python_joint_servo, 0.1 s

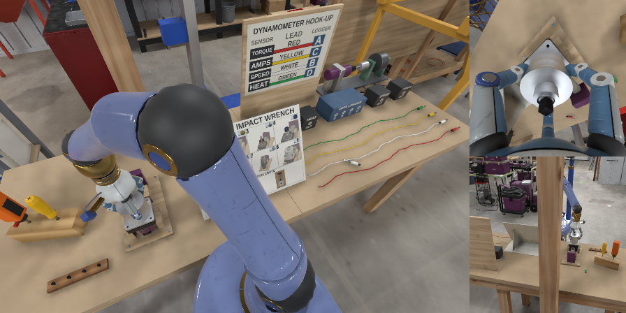R joints -38 22 1 105 -1 54 22, 402 276 155, 0 -1 -100, 95 31 0, 65, tips 0 -42 146, 33 20 146, -36 22 146. Torso joints 592. Base. Camera 11 121 732, 59 -25 -77, -39 -92 0
arm.servo_j([-0.666, 0.383, 0.020, 1.830, -0.019, 0.935, 0.381])
arm.gripper.move(0.065)
arm.move_thumb(0.000, -0.042, 0.146)
arm.move_index(0.033, 0.020, 0.146)
arm.move_middle(-0.036, 0.022, 0.146)
torso.move(0.592)
base.move(0.000, 0.000, 0.000)

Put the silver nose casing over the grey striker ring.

arm.servo_j([-0.669, 0.380, 0.018, 1.835, -0.018, 0.933, 0.390])
arm.gripper.move(0.051)
arm.move_thumb(0.000, -0.013, 0.137)
arm.move_index(0.001, 0.000, 0.131)
arm.move_middle(-0.001, 0.000, 0.131)
